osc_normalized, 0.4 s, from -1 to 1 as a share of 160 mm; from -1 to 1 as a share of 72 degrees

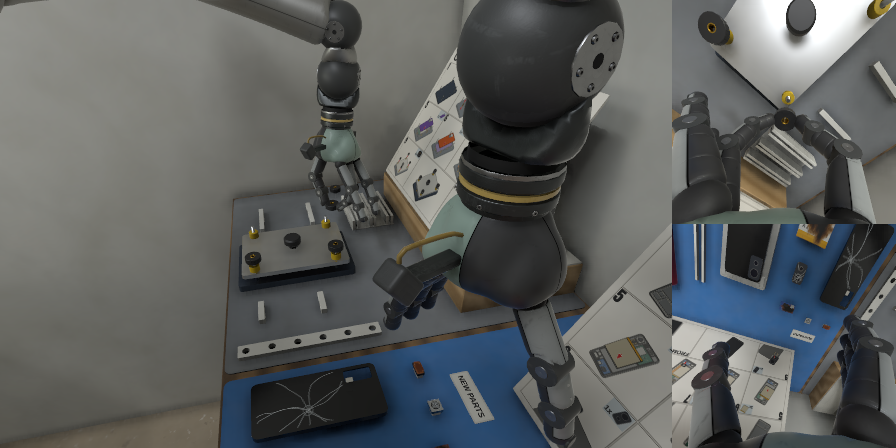R 399 -221 192, 0 0 -100, 0 100 0, 126, tips 0 -75 145, 23 74 147, 0 74 147, -23 74 147. L 565 239 87, -14 -4 -99, -28 96 0, 21, tips 0 21 145, 23 -88 140, 0 -17 146, -23 -86 141. Base. Camera 188 -349 464, 46 71 -53, 82 -57 -5

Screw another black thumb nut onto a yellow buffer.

[-0.002, 0.000, 0.001, 0.000, 0.000, 0.000, -1.00, 0.000, 0.000, 0.000, 0.000, 0.000, 0.000, 0.000, 0.000, 0.000, 0.000, 0.000, 0.000, -0.007, 0.001, 0.002, 0.000, 0.000, 0.000, 0.91, 0.000, 0.000, 0.000, 0.000, 0.012, 0.002, 0.000, 0.000, 0.000, 0.000, 0.009, 0.003, 0.000, 0.000, 0.000]
